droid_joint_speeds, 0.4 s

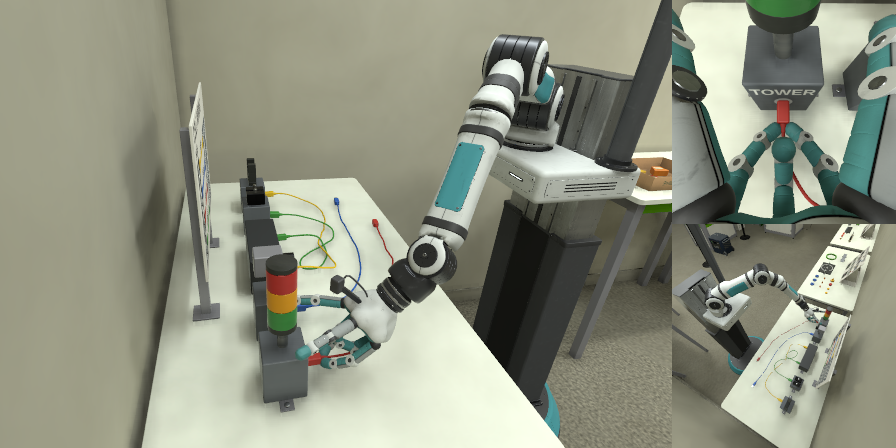R joints -42 64 77 96 -28 80, 696 421 49, 70 0 -71, -57 -59 -56, 87, tips 0 -125 122, 111 -36 130, 6 7 147, 12 -17 93, -9 -4 147. Torso joints 795. Base. Camera 837 958 597, -23 -86 -46, -97 24 5

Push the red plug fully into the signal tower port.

[-0.02, -0.02, 0.05, -0.05, -0.01, 0.07, 0.47, 0.000, 0.000, 0.000, 0.000, 0.000, 0.000, -0.010, 0.016, 0.002, 0.000, 0.000, 0.000, -0.009, 0.016, 0.005, 0.000, 0.001, 0.000, -0.002]
